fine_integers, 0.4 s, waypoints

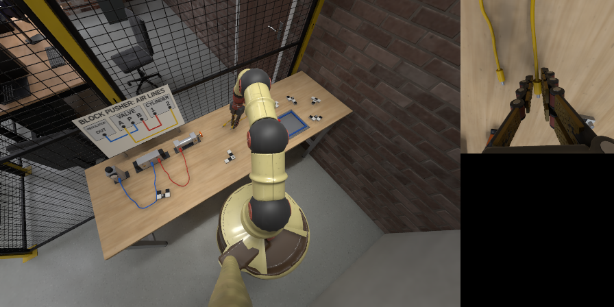R 634 -306 69, -4 16 -99, -97 -25 0, 13. Base. Camera 33 150 1036, 38 -27 -88, -57 -82 0
63361,-30561,6892,-23939,18577,1973,1334,0,0,0

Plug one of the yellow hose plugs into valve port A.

63556,-30590,7507,-23943,18579,2024,653,-8,0,1
